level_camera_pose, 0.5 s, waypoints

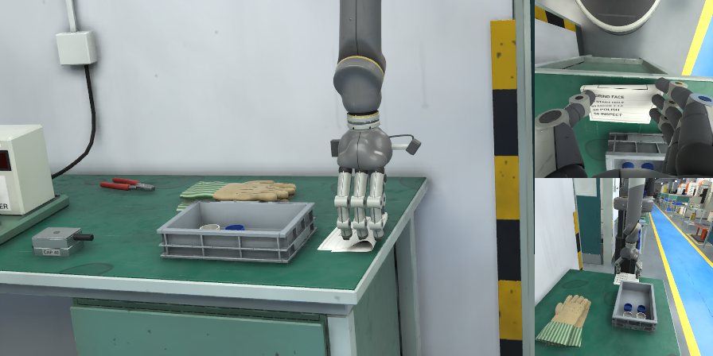R 142 554 1605, 0 100 0, -35 0 -94, 99, tips 0 -62 176, 30 60 178, 0 60 178, -30 60 178. Camera 1418, -3 27 96, 100 10 0
R535638651500600500465500406099t500500500i500500500m500500500r500500500

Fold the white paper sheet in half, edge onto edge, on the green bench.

R530643653500600500465500406099t500499500
